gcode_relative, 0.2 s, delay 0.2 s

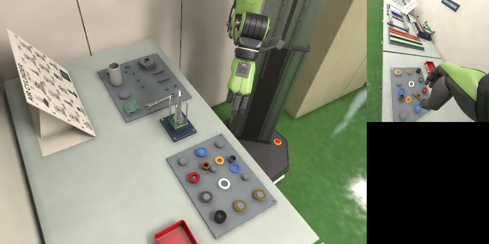R 488 -192 254, -2 -3 -100, 100 -10 -2, 38, tips 15 20 125, 24 74 125, 7 74 125, -10 40 66. Base. Camera 1102 -273 881, -63 -8 -77, -16 99 3

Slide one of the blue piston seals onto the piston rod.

G91 G1 X6.3 Y-27.8 Z-13.5 A0.5 B-0.7 C-6.4 S45.4
M100 (thumb) -0.1 -1.5 0.0
M100 (index) 0.0 1.1 0.0
M100 (middle) 0.0 1.5 0.0
